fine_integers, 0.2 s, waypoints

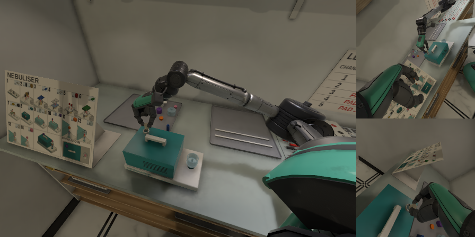R 493 -145 981, 0 1 -100, 72 69 0, 3, tips 16 34 124, 16 59 126, 7 45 62, -10 43 56, -22 42 51. L 494 194 1178, -2 0 -100, -31 95 1, 38, tips 15 -20 124, 24 -73 125, 6 -73 125, -10 -40 66, -22 -39 59. Base. Head -31 33. Camera 131 -45 1309, 65 -43 -63, -50 -86 6
49348,-14485,98122,-12259,-28875,-94,337,1591,3352,12431,1611,5870,12584,673,4507,6246,-975,4287,5590,-2167,4201,5053,49398,19398,117821,4956,-30870,-116,3785,1499,-2016,12445,2401,-7282,12533,614,-7319,12532,-966,-4007,6583,-2151,-3856,5949,0,0,0,-5331,5786

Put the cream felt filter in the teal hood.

49485,-14309,97577,-12265,-28892,-364,48,1667,4261,12157,1760,4900,12292,670,4513,6244,-987,4310,5587,-2084,4121,5095,49372,19379,117836,5128,-30894,-180,3814,1560,-1979,12445,2403,-7274,12533,616,-7314,12536,-969,-4021,6586,-2116,-3860,5875,-21,2,-5,-5331,5786
